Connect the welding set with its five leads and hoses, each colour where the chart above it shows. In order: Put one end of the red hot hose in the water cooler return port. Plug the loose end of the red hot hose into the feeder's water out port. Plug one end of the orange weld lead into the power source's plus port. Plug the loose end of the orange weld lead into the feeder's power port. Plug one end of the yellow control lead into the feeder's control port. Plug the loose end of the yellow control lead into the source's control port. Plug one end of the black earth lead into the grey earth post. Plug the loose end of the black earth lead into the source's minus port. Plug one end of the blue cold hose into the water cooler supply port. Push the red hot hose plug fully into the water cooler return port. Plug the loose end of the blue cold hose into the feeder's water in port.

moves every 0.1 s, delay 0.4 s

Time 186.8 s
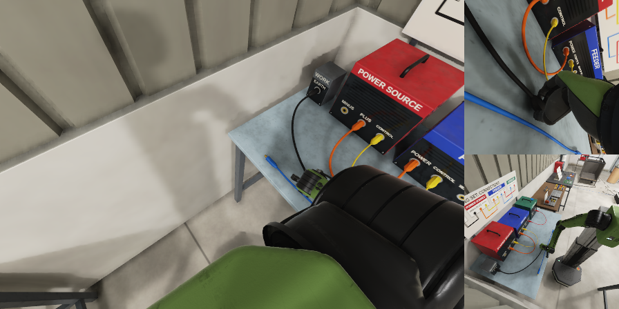C558 R592694318523589460589497545020t516528624i524564625m506563625r490541562e589614267 E467558

R500463510501497493500
R500470508500498494500
R500482504r500501499
hold
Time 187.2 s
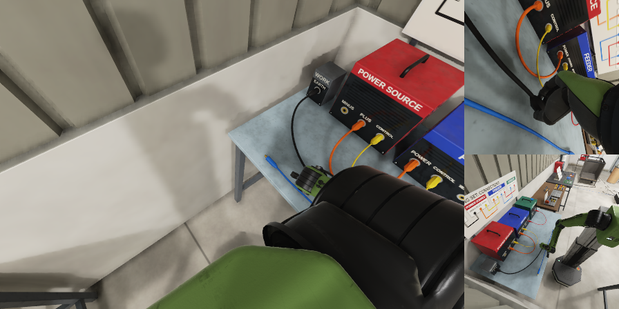C558 R592686319528588461588493547021t516528624i523564625m507563625r490541558e592611268 E467558

hold
hold
hold
B504500494
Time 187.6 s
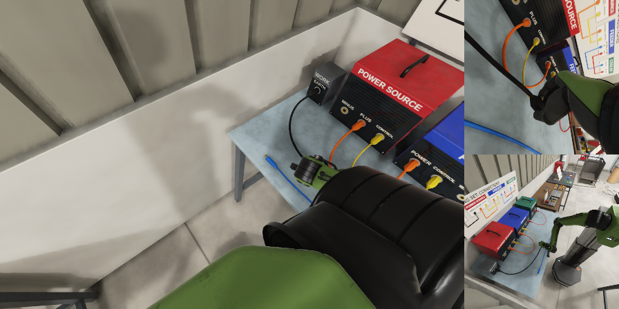C558 R592674322536585463586485549021t516528624i523564625m507563625r490542556e596607272 E467558

B515500479
B528499460
R499500502500500500500 B536498447
B537498446
B531499456
